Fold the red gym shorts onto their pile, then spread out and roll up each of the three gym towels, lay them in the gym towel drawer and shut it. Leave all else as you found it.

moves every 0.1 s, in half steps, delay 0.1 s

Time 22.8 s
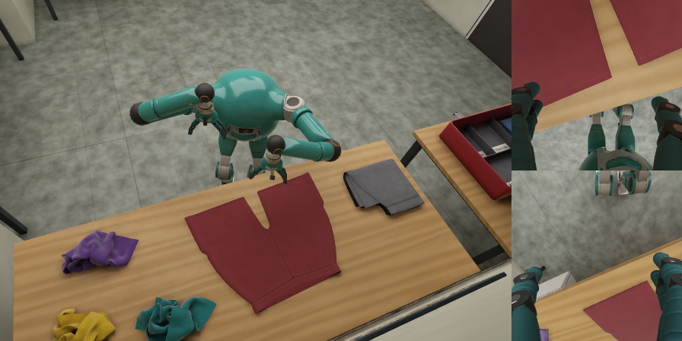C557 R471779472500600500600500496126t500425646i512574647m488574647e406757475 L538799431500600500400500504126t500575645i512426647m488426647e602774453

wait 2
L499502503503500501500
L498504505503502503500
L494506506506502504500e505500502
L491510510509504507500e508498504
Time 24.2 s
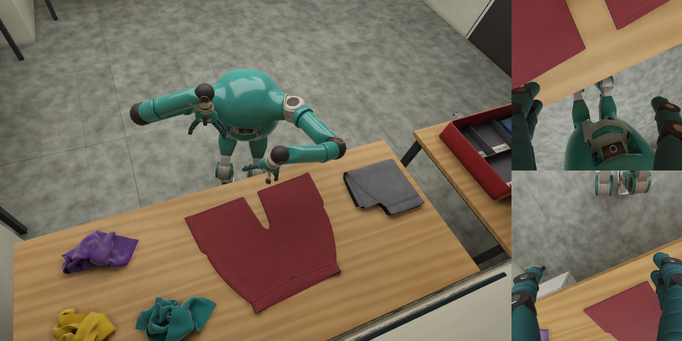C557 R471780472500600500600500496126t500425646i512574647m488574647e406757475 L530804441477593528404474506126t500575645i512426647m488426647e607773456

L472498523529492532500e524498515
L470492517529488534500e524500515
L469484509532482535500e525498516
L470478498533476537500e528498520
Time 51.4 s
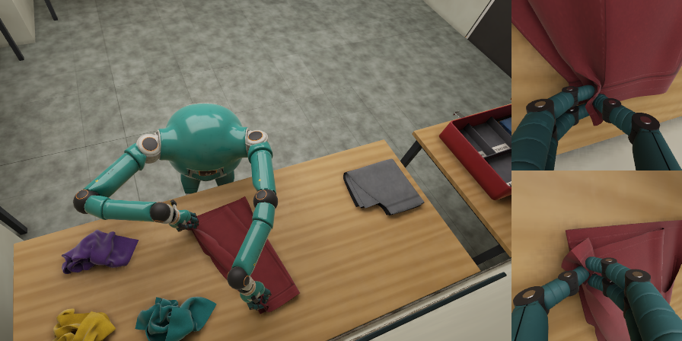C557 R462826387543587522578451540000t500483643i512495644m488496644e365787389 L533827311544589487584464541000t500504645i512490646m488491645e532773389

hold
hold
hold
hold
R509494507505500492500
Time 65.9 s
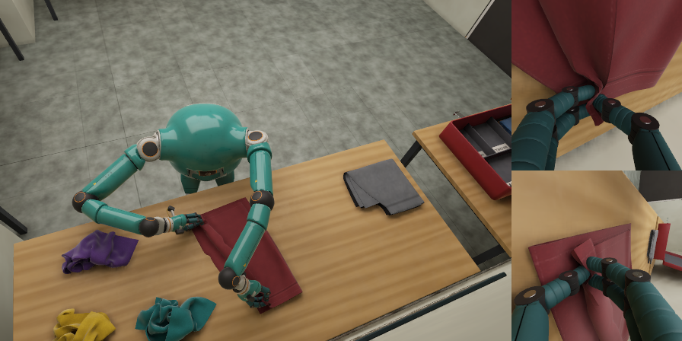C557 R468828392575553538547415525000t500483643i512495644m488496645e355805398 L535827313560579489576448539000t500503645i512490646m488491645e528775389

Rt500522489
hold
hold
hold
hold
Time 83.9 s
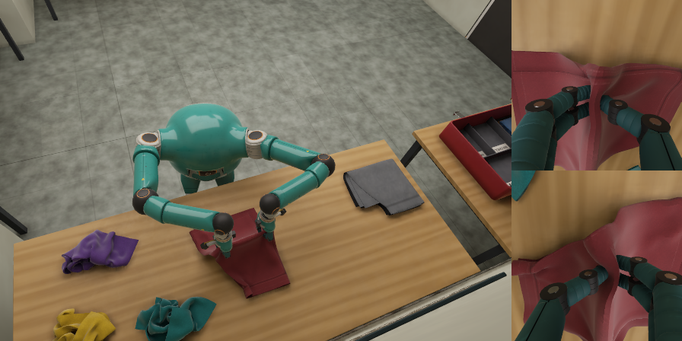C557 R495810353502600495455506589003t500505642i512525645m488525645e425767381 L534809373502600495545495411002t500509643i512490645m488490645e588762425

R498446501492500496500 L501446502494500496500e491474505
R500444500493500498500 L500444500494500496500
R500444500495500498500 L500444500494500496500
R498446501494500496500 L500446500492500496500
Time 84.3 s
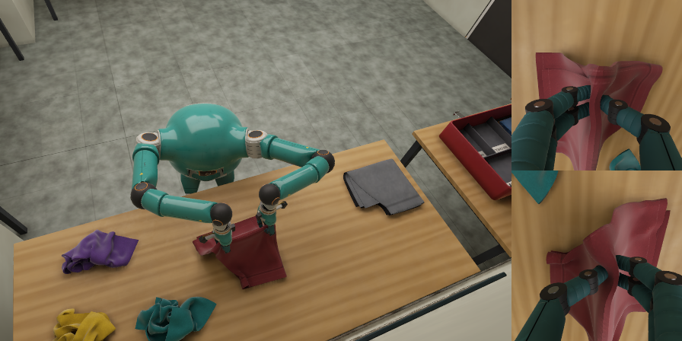C557 R495797353504599490455511588003t500505642i512525645m488525645e424760383 L534797373505599491545489411002t500509643i512490645m488490645e586757426

R495446504492502495500m500480494 L497446499492502496500
R494444506490504495500 L496446499492504495500
R494446506490504497500 L496448501490504495500
R494448506490504497500 L496446501490504495500m500519491
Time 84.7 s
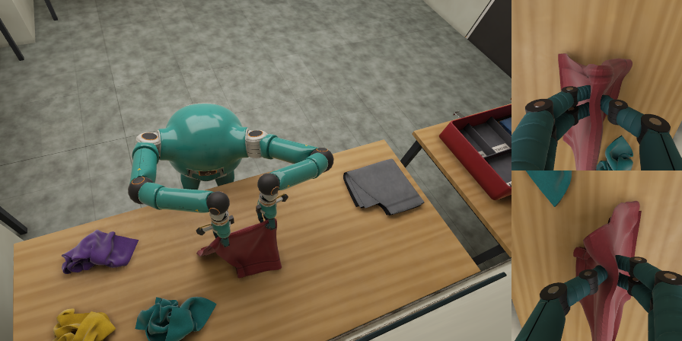C557 R494786354508598483457518588003t500505642i512525645m488525645e423755385 L534785373508598484543482411002t500509643i512490645m488490645e584754425

R494448506490504495500 L496446501490506495500e489478504
R492446507490506495500 L496446499490506495500e488474507
R486448509487510494500 L490450497487510494500
R481452511485514495500e474468516 L487454492485514495500
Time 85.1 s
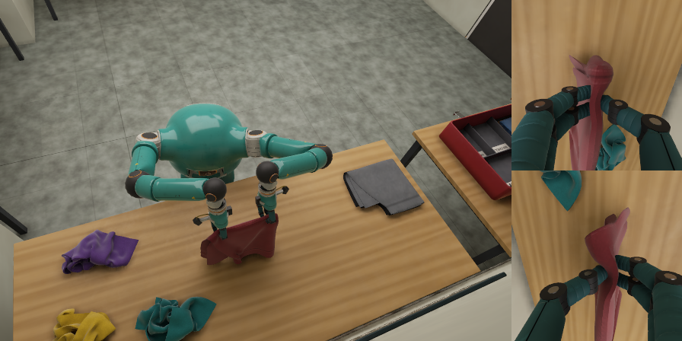C557 R492774355510596476461526588003t500505642i512525645m488525645e421749388 L533773372510597476538474411002t500509643i512490645m488490645e582749426

R478456514485516495500e472468517 L485454488485516495500
R479458514487514494500 L488458490485514495500
R488474509492508496500 L494474494490510495500
R497492503 L497490497
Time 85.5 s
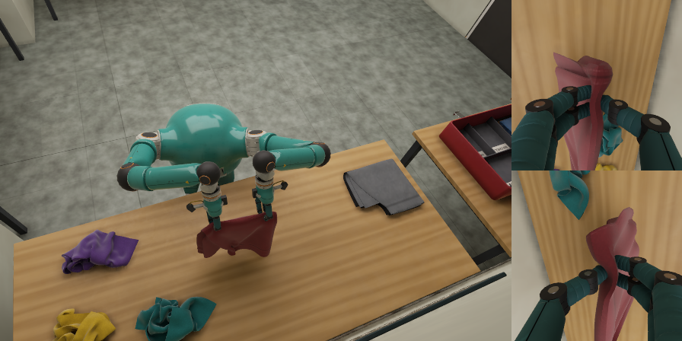C557 R488765357511593465472537589003t500505642i512525645m488525645e416743391 L530764370511593465528463411002t500509643i512490645m488490645e579746426

L499500498500500500500
hold
hold
hold
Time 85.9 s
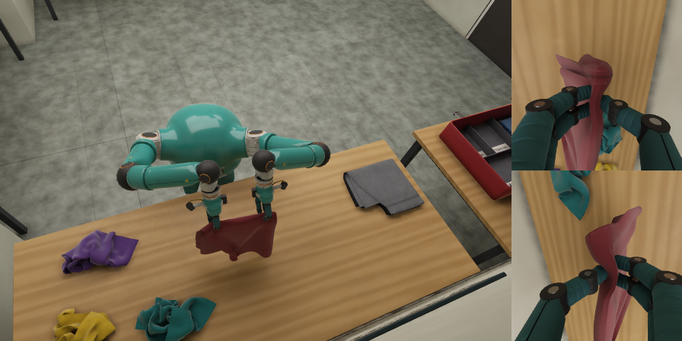C557 R488765357511593464472537589003t500505642i512525645m488525645e415742391 L530764370511593465527463411002t500509643i512490645m488490645e579745426

hold
hold
hold
hold
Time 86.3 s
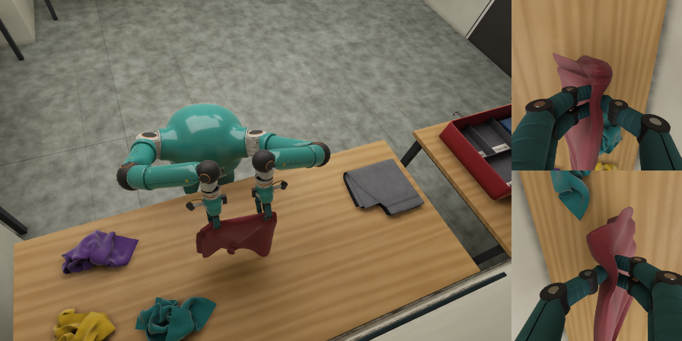C557 R488765357511593465472537589003t500505642i512525645m488525645e415742391 L530764370511593465527463411002t500509643i512490645m488490645e579745426

hold
B499502500
B499504501
B498506501
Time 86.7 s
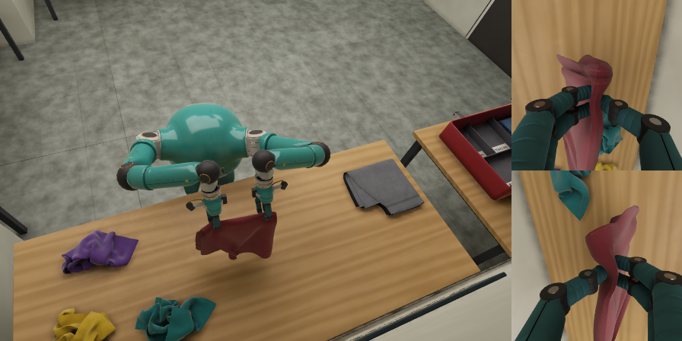C557 R488765358511593465472537589003t500505642i512525645m488525645e416742392 L530764370511593465527463411002t500509643i512490645m488491645e579745426

R500498500 B498508501
B497510501
B496512502
B495514503
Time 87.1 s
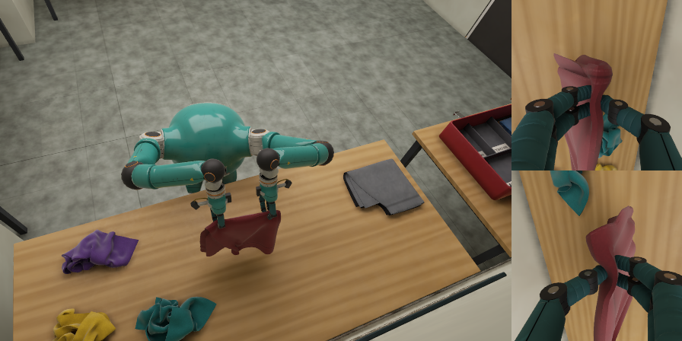C557 R492765359511593465472537588003t500505642i512525645m488525645e419742393 L534764372511593465527463411002t500509643i512490645m488491645e582745428

B495517503
B495519503
B494521503
B493522503
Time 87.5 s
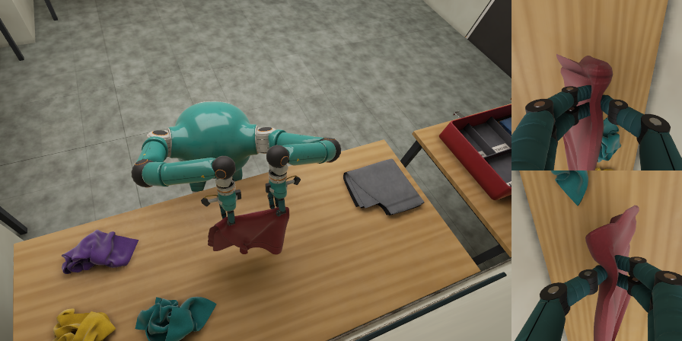C557 R501765362511593465471537588003t500505642i512525645m488525645e427742395 L543764375511593465528463411002t500509643i512490645m488491645e590745432

L501498502 B492524504
B492526504
B492527505
B491529505
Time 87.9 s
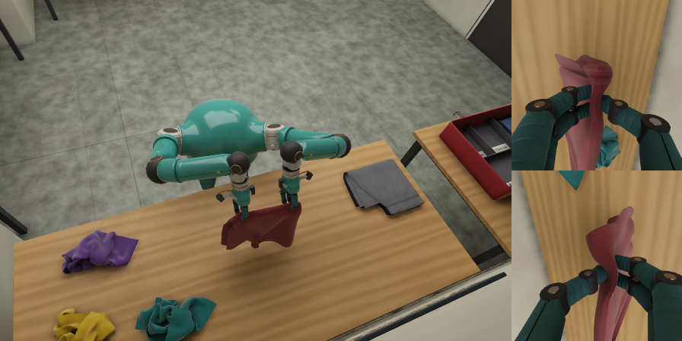C557 R513765367512593465470537588003t500505642i512525645m488525645e438742399 L555764381512593465529463412002t500509643i512490645m488491645e600745437

B491531505
B490532505
B490533505
B489534505
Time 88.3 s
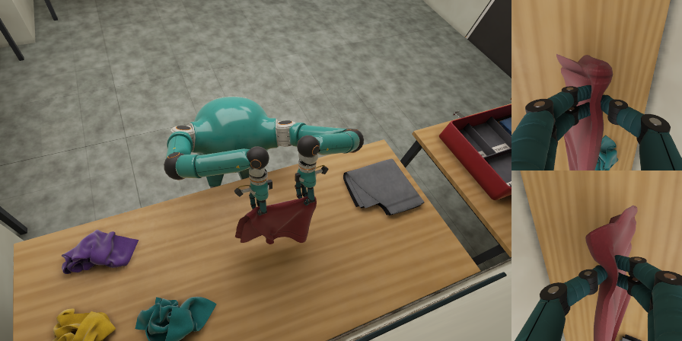C557 R528765373512593465468537587003t500505642i512525645m488525645e452742404 L569764387512593465531463412002t500509643i512490645m488491645e614745445

Lt500478487 B489536506
B489537506
B488538506
B488538506
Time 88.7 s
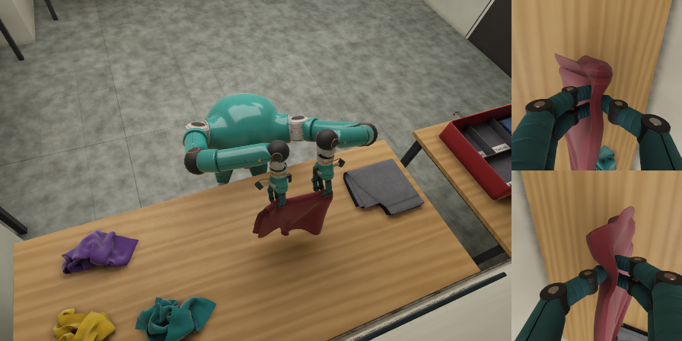C557 R545765381513593465467537587003t500505642i512525645m488525645e469742410 L586764396513593465532463413002t500509643i512490645m488491645e630745453

B488539507
B488539507
B488540506
B488540506
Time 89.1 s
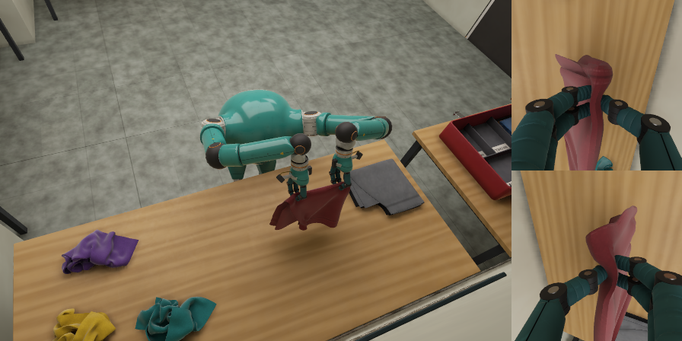C557 R564765389513593466465537586003t500505642i512525645m488525645e486742417 L605764405514593466534463413002t500509643i512490645m488491645e647745464

B487541506
B487540507
B487541507
B488540507
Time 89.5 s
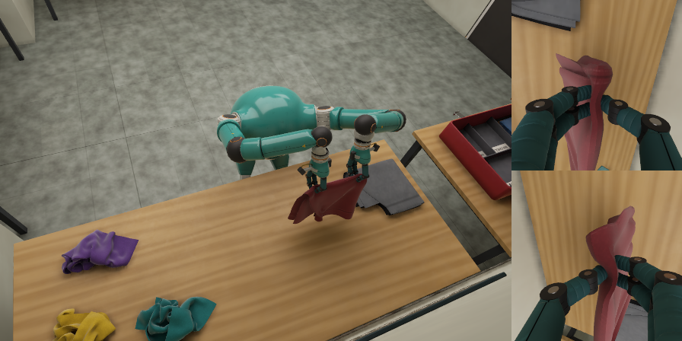C557 R583765399514593466463537585003t500505642i512525645m488525645e505742425 L623764415514593466536463414002t500509643i512490645m488491645e664745474

R500500500 B488539506
B488539506
B488539506
B488538506
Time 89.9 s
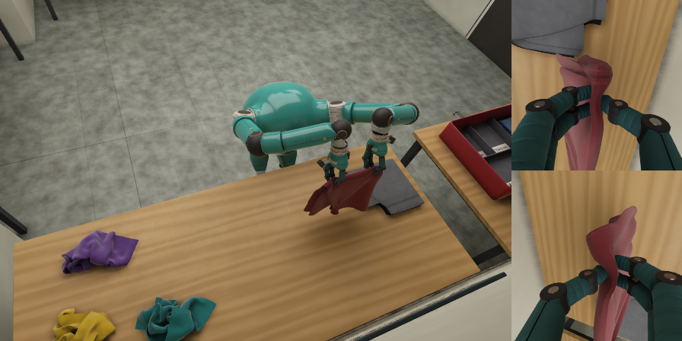C557 R601765408515593466462537585003t500505642i512525645m488525645e523742432 L641764425515593466537463415002t500509643i512490645m488491645e681745485

B489537506
B489536506
B489536506
B489535506
